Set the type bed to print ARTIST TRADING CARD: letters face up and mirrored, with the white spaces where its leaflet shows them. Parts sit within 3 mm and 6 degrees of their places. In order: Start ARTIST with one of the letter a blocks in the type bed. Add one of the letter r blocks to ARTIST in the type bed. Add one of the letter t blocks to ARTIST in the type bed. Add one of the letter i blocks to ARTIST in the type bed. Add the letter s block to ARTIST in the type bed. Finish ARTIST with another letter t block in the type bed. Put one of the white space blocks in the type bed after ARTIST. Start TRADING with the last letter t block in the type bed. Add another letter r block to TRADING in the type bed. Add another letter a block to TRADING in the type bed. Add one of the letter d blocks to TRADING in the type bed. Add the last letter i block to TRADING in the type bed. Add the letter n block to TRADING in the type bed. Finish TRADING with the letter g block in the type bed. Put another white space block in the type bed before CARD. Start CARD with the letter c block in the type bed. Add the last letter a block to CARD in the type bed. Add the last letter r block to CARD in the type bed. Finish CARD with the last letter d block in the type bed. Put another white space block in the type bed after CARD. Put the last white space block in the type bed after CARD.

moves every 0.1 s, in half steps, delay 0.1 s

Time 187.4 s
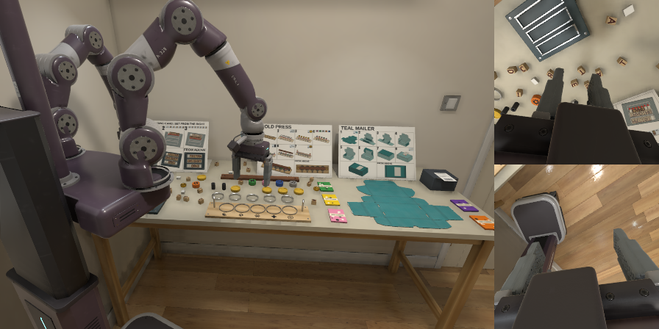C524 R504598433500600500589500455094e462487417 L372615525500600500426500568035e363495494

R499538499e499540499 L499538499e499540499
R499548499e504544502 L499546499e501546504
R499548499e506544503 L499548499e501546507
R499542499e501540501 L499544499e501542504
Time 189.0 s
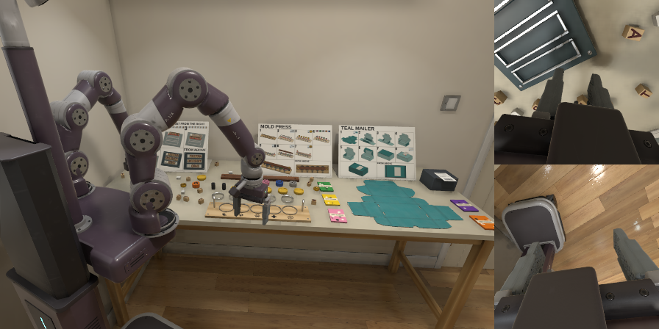C524 R504633433500600500589500455094e461523417 L372650525500600500426500568035e363531494

hold
hold
R499502499 L499502499
hold
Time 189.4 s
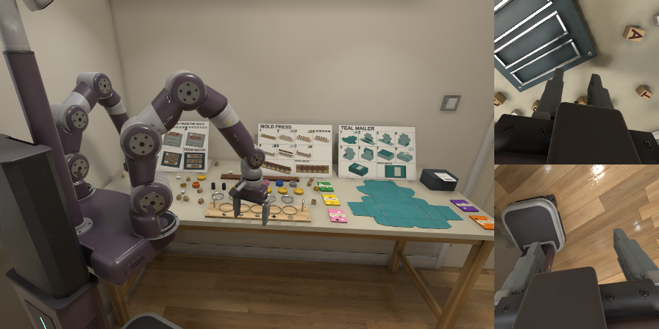C524 R504633433500600500589500455094e461523417 L372650525500600500426500568035e363531494

L490502498
L449514504
L408526510
L396528509501500501500
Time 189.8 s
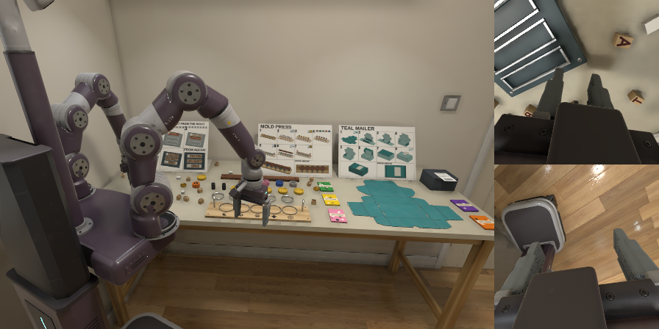C524 R504633433499600500589500455094e462523417 L362653526501600500426501568035e357533497

L408526507
L445516502
L480504499
hold
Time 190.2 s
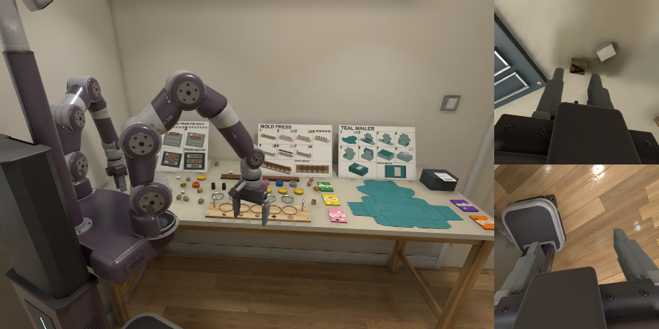C524 R504633433500600500589500455094e462523417 L349657528500600500426500568035e350536500

hold
L500498500
hold
L499506499
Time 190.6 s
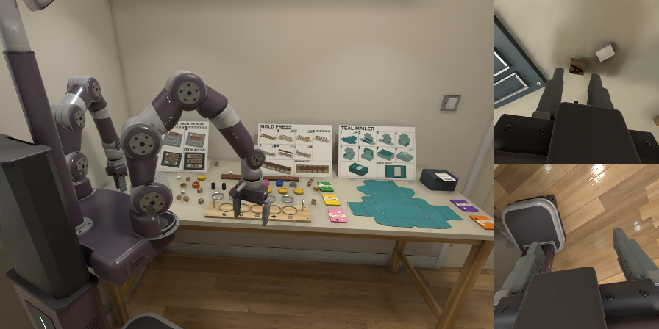C524 R504633433500600500589500455094e461523417 L349657528500600501426499568035e350535500

L499520499500502500500
L499526499500504500500
L499524499
L500514500
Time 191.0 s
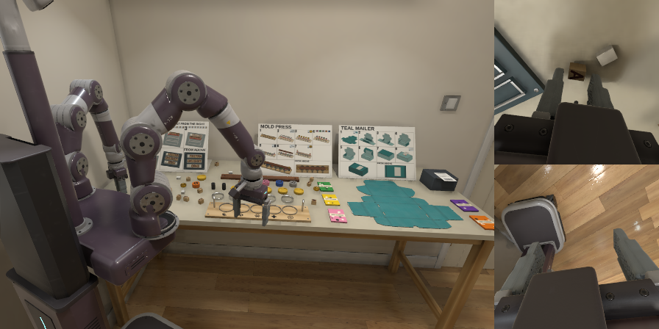C524 R504633433500600500589500455094e461523417 L349662528500600500428500569035e350539503

L500508500
hold
hold
L500498497500500500483
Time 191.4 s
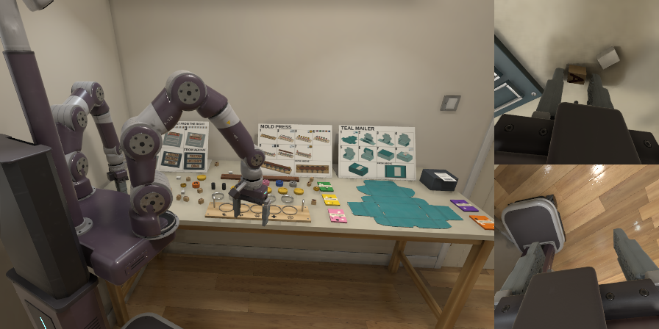C524 R504633433500600500589500455094e462523417 L349663528500600500428499569035e350540504

hold
hold
hold
L499492499
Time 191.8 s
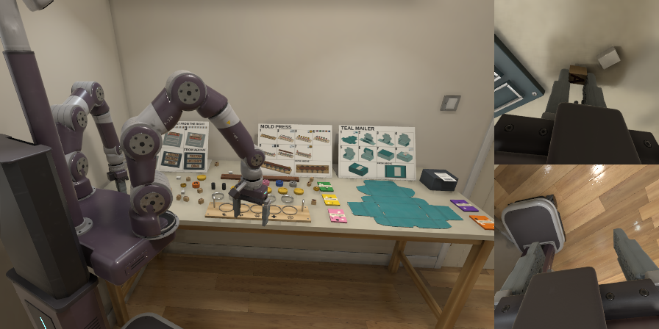C524 R504633433500600500589500455094e462523417 L349663528499600500428499569021e350540504

L499456499501500499495
L499424499
L499442496
hold
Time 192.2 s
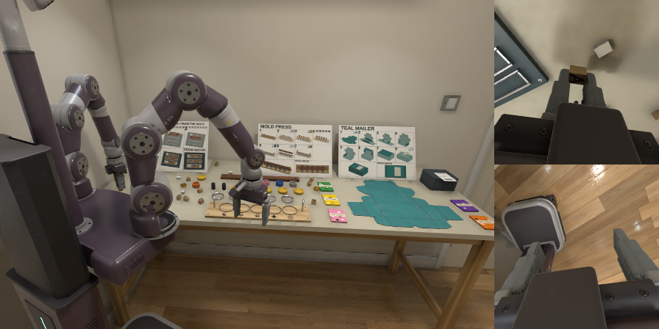C524 R504633433500600500589500455094e461523417 L349652527500600502428499569021e350532496

hold
hold
hold
hold
